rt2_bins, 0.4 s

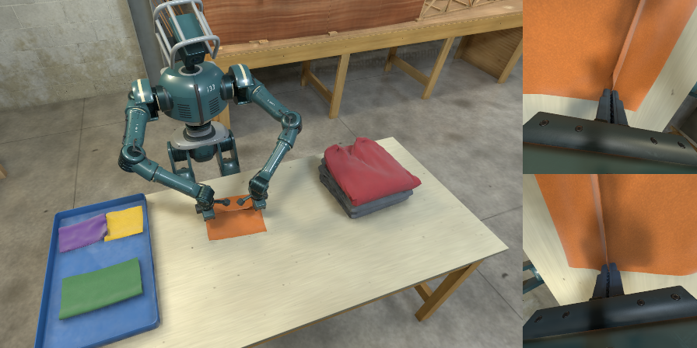R 422 -72 825, -31 0 -95, 95 0 -31, 2. L 439 147 824, -31 1 -95, -95 1 31, 2. Base. Camera 1325 -137 1938, -67 24 -70, 33 94 0

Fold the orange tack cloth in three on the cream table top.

0 128 128 131 127 129 128 245 126 128 133 128 128 128 246 128 128 128
